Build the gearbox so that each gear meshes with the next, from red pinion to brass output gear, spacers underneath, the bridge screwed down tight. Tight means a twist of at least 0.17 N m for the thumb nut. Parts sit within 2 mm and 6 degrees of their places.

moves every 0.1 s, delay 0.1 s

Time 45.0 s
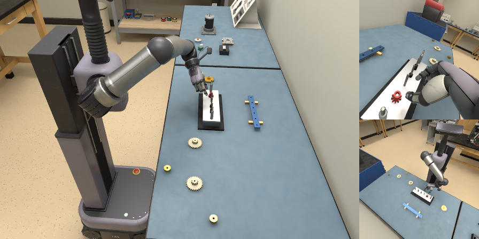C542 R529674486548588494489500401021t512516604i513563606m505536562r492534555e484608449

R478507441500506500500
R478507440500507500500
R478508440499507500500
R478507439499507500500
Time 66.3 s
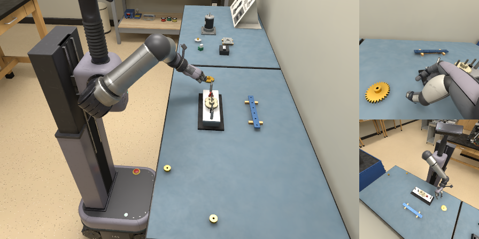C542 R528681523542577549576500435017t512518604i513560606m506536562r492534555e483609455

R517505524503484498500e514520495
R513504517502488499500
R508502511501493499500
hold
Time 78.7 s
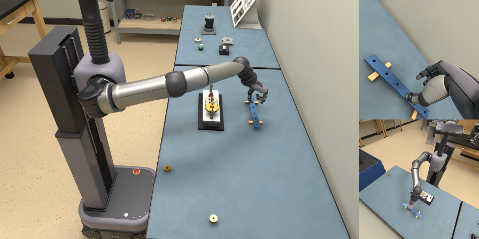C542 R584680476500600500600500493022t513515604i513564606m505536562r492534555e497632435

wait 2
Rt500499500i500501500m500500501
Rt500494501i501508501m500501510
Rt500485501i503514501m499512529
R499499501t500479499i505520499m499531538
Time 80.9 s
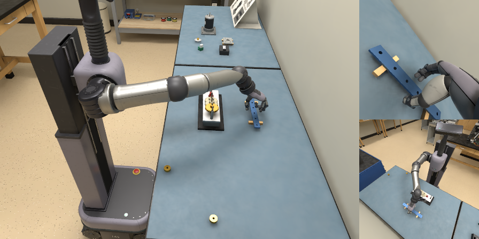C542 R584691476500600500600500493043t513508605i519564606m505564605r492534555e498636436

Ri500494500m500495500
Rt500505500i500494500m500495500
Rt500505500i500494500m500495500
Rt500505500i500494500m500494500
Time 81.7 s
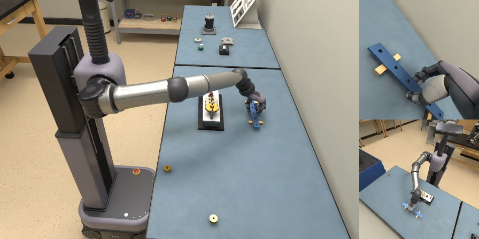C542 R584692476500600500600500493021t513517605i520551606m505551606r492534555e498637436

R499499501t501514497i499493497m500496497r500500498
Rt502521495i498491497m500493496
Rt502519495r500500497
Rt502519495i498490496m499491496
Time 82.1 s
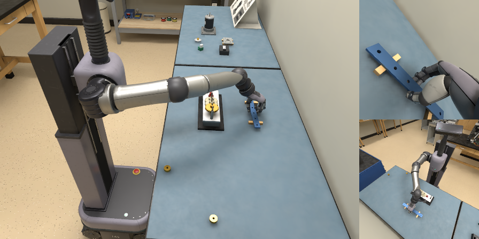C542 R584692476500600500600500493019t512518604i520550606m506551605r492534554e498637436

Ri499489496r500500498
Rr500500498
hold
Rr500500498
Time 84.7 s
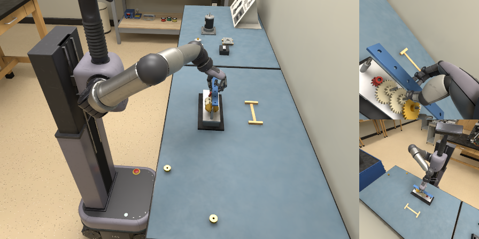C542 R538666479501600499599499489019t513519605i521550606m505550605r491536547e481605415

R495503501
R498501501500500500500
hold
hold
hold
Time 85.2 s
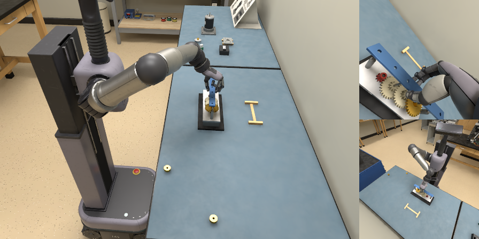C542 R537667479501600499599499489019t513519605i521550606m505550605r491536547e481605415

Ri497489496m500492497
hold
R500500501
hold
hold
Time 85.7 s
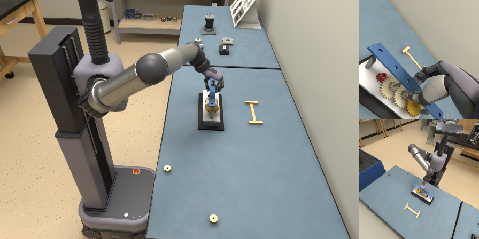C542 R537667479501600499599499489019t513519605i520550606m506550605r491536547e481605415

hold
R500501501500499500500
R500503501500497500500
R501504501
R500505500
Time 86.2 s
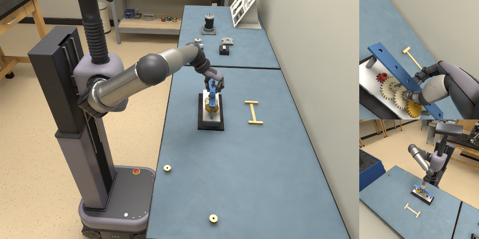C542 R537668479501600500600499491019t513519605i520550606m506550605r491536547e481605415

R500505500500499500500
R499505501
R499505501
R499504501
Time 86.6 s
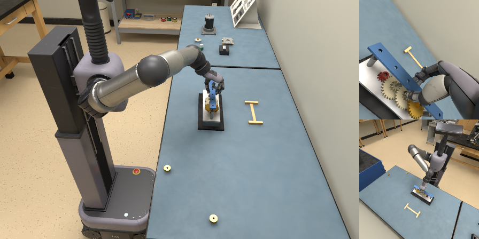C542 R537670479500600500600499492019t513519605i520550606m506550605r491536547e482606414

hold
hold
hold
R499504501
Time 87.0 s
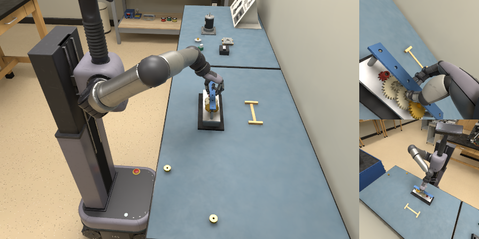C542 R537671479501600500600499492019t513519605i520550606m506550605r491536547e482606414

R499509501
R500511500
R500510500
hold
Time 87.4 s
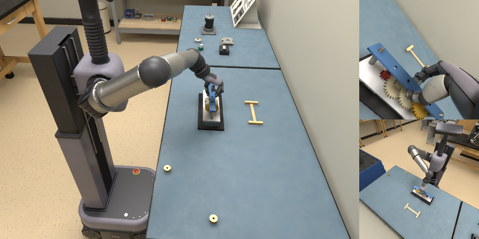C542 R537674479500600500600500492019t513519605i520550606m506550605r491536547e483607415

R499503501t501515496i499492497m499494497
Rt500505499i500497499m500498499
Rt500499500i500501500m500501500
R499499501t500498500i499502500m500502500
Rt500497500i499503500m500503500
Rt500496500i500504500m500504500
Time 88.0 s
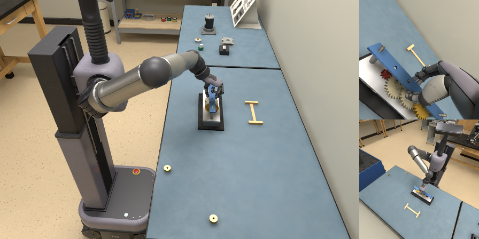C542 R537675479500600500600499492022t513517605i520552606m506552606r491536547e483607415

Rt500496500i500510500m500509500r500499504
Rt500501500i500508500r501498505
Rt500504500r501498506
R500495500r500499505
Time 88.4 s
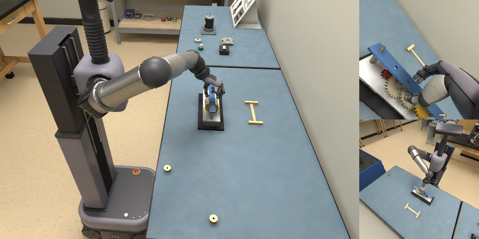C542 R537675479500600500600500492034t513513605i520560606m506560606r491534550e483607415

R500486501
R499478497
R498473490499501500500
R497477477500502500500t500497500i500503500m500503500r500500501
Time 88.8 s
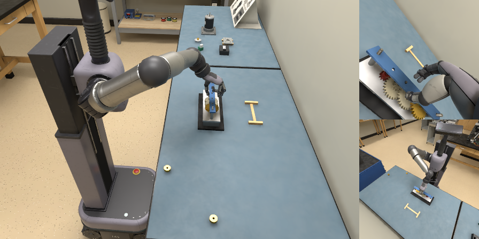C542 R537671479501600500600499492032t513517605i520561606m506562606r491533555e482606414

R496486461500504500500
R495496446500505500500
R494501437500506500500t500499500
R494504433500506500500
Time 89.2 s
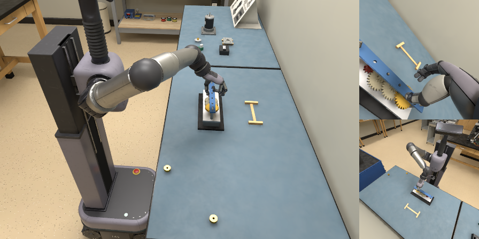C542 R536666467501600500599499489037t513515605i520564606m506564606r491533556e476605405

R494504432500507500500e471516451
R494505432500507501500e469520453
R494505432499507501500e468523456
R494506432499507500500
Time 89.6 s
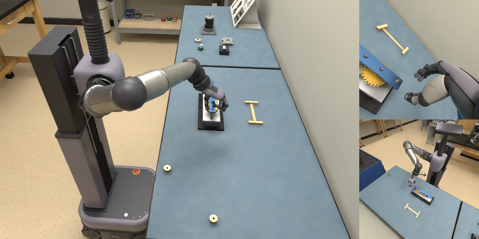C542 R534667444501600500598499481037t513514605i520564606m506564606r491533556e467609388

R493507433499506500500
R494507433500506500500
R494508433500506501500
R494509433500507500500
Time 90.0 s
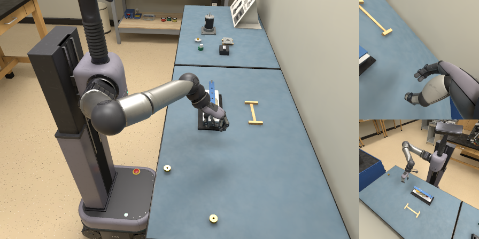C542 R532669421501600500597499474037t513514605i520564606m506564606r491533556e454618375

R494510433500507500500
R494510433499507500500
R494510434499507500500
R494511434499507501500
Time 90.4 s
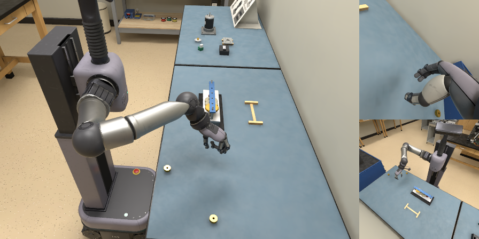C542 R531673398501600500594500466037t513514605i520564606m506564606r491533556e443630367

R495512434500507500500
R495513433500506500500
R494513433500506500500
R494512436499506500500
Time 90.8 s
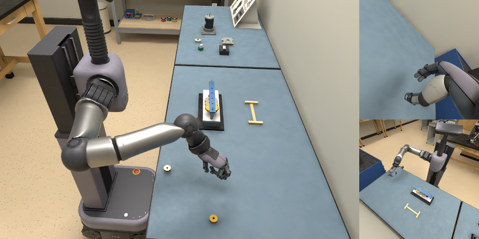C542 R529677375500600501591500459037t513514605i520564606m506564606r491533556e435640364

R495510442499506500500
R496508452499505500500
R497506464500504500500
R498504478
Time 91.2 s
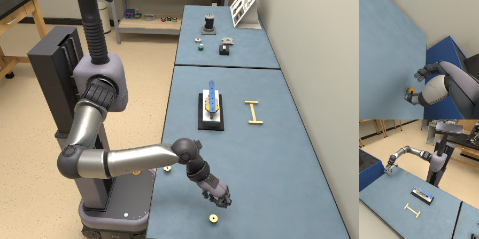C542 R527681354500600500588500453037t513514605i520564606m506564606r491533556e431645363

R499501489
hold
hold
hold
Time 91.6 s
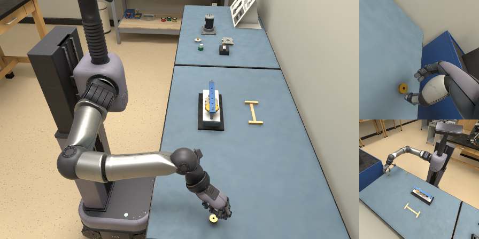C542 R527682349500600501587500452037t513514605i520564606m506564606r491533556e431646363

R501507501
R501514501
R501520500
R501520500499500500500
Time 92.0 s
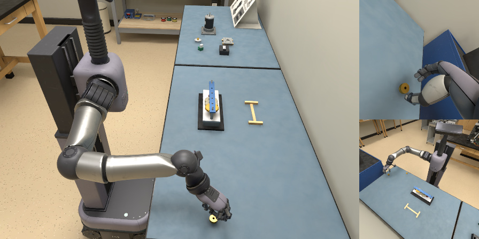C542 R527684348500600501587500451037t513514605i520564606m506564606r491533556e431646363

R501518500
R500516501
R500515501
R500513501t500505500i500494500m500495500
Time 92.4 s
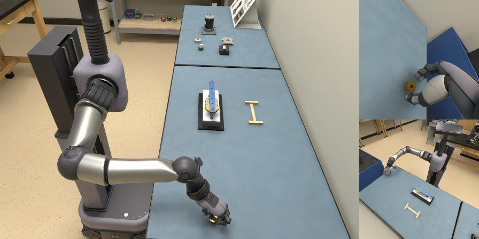C542 R527691348500600500587500451037t513514605i520564606m506564606r491533556e431646363

R500508501t500506500i500493500m500494500
R500504501i500493500m500494500
Rt500505500i500493500m500494500
Rt500504500i500493500m500494500
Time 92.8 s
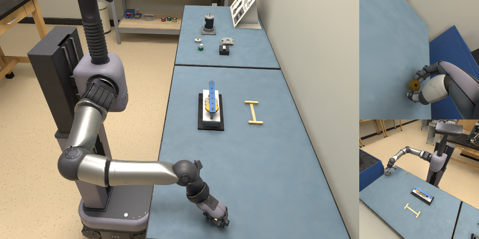C542 R527694348500600500587500451025t513520605i520557606m506558606r491533556e431647363

Rt500505500i500493500m500494500
Rt500500499i500498499m500494499
Rt500505498i500495498m499498498
Rt501511497i499494498m499497498r500500498
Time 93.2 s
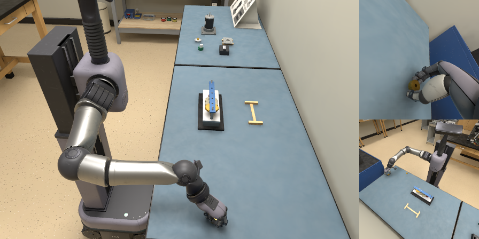C542 R527694348500600500587500451020t513520605i520553606m506553606r491533556e431647363

Rt501516496i499493498m499496498
Rr500500497
R500494501m500495498
R500486501t502513497i499492498r500500498
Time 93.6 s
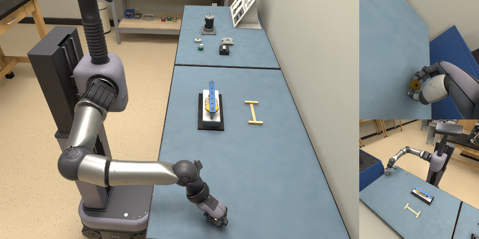C542 R527694348500600500587500451018t512522604i520552606m505553605r491534553e431647363

R500478507500499500500r500500498
R501475518500497501500
R502475534500494500500i498492497r500500498
R503479550500491500500
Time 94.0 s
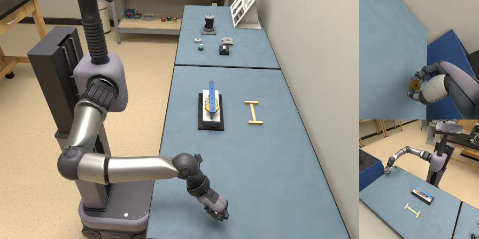C542 R527687351500600500588500453018t512522604i521552606m505553605r491534551e431646363

R504482561500488500500r500501498
R504483566500487500500
R504484568500487500500
R504485569500487500500r500501498
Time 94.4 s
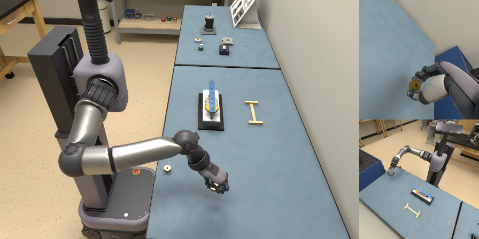C542 R529682368500600500593500463018t512522604i520552606m505553605r491534549e433643363

R504485569500487500500
R504486569501487501500
R504485569501487501500e525472510
R504485569501487500500
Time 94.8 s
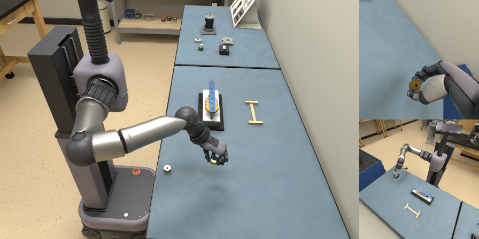C542 R530677394500600500598500480018t512522604i520552606m505553605r491535547e439635365

R504485569500487500500
R504485569500487500500
R504485569500487500500
R504485569501487500500t503514496r500501500
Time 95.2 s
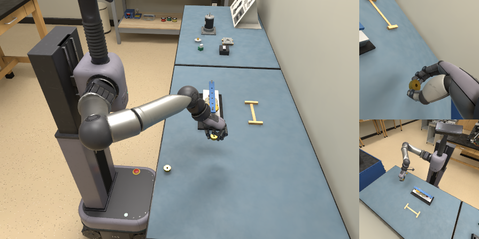C542 R532672417500600499600500495018t512522604i520552606m505553605r491535547e448624370

R504485569501487500500
R504485569501487500500
R504486564500487500500
R503488558500489500500
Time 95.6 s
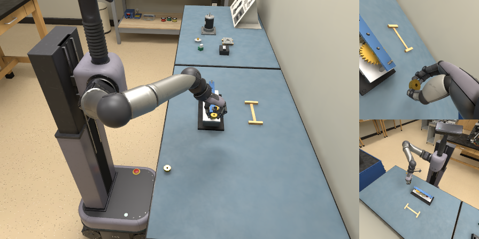C542 R534667440500600500600500510018t513522604i520552606m505553605r491536547e459614380

R502494545500491500500
R501502530501494500500
R501506516
R500505507
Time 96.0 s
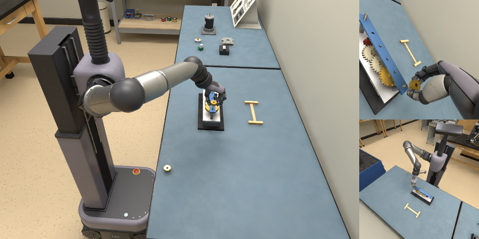C542 R535665454499600500598501519018t513523604i520552606m505553605r491536547e467609389

hold
hold
hold
R499501501501500499500
R500503500502500499500
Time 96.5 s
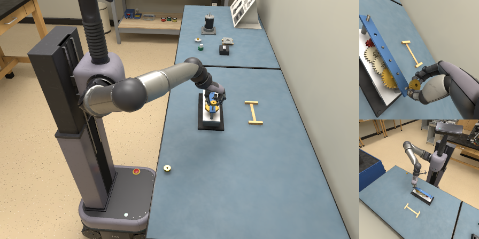C542 R535666455499600500598500520018t513523604i520552606m505553605r491536547e468609390

R500505500
R500506500
R499506501501500500500
R499506501
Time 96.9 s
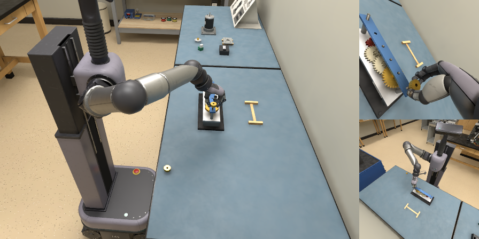C542 R535668455500600502598499520018t513522604i520552606m505553605r491536547e468610389

R499505501
hold
hold
hold
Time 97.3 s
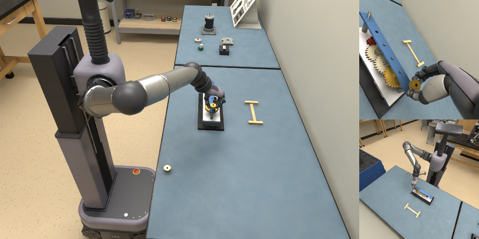C542 R535670455500600503598499520018t513522604i520552606m505553605r491536547e468611389

R500502501499500500500
R499504501498500500500
R499505501497500500500t501513497i498491497
R499505501498504500500
R499503501498523500500t501512497m500496499
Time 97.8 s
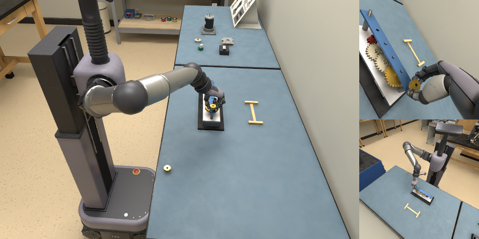C542 R534671455500600501598500520018t513522604i520552606m505553605r491536547e469610389

R499502501499545500500t501512497i499492498m501497499e514482533
R500502501499562500500
R500502501500570499500t502511497
R500502501500572499500
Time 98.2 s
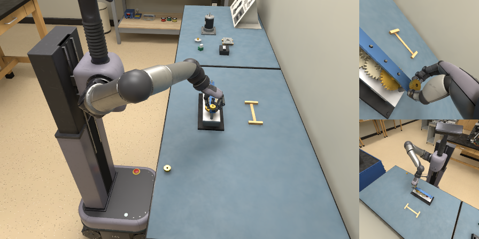C542 R534671455499600500598501480018t512522604i520552606m506554605r491536547e472606398

R499502501499573499500t503510498i498493498
R499501501499572500500t504510498i498494498m499497499
R499501502499572500500
R499502502499572500500t504510498
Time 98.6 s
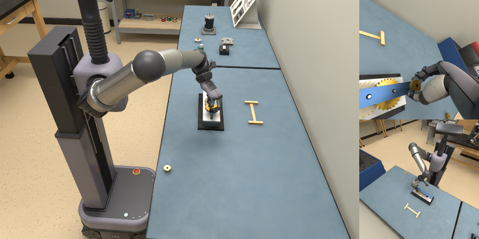C542 R535671455500600500551500414018t511522604i520552606m506553605r491536547e480603417

R499502502500572500500t504511497e518517543
R499501502500572500500t504512497
R499501503500572500500i499493498m500496499
R500501502500572500500t504513497i499492497m500495499
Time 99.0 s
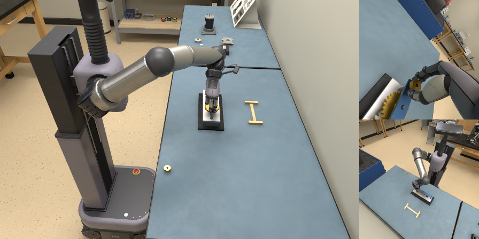C542 R534672454500600500470500405018t512522604i519552606m505554605r491536547e486608431

R500501502500572500500i499491497
R500501502500572500500t503512497
R500501502500573500500e508518477
R501502501501573500500e505517460
